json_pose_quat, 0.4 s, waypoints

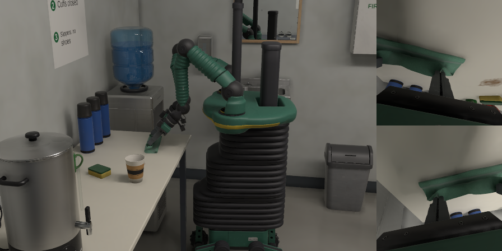R 487 -68 43, 68 1 -74, -2 100 0, 2. L 485 88 44, 68 1 -74, -2 100 -1, 2. Base. Camera 186 2263 875, 4 -95 -32, -100 -4 -1
{"right": {"position": [0.487, -0.068, 0.043], "rotation": [0.363, -0.007, 0.932, 0.004], "gripper": 0.002}, "left": {"position": [0.485, 0.088, 0.044], "rotation": [0.364, -0.010, 0.932, 0.001], "gripper": 0.002}, "base": [0.000, 0.000, 0.000]}

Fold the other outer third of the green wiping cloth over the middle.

{"right": {"position": [0.483, -0.067, 0.041], "rotation": [0.379, -0.008, 0.926, 0.004], "gripper": 0.003}, "left": {"position": [0.481, 0.088, 0.042], "rotation": [0.381, -0.010, 0.925, 0.003], "gripper": 0.003}}
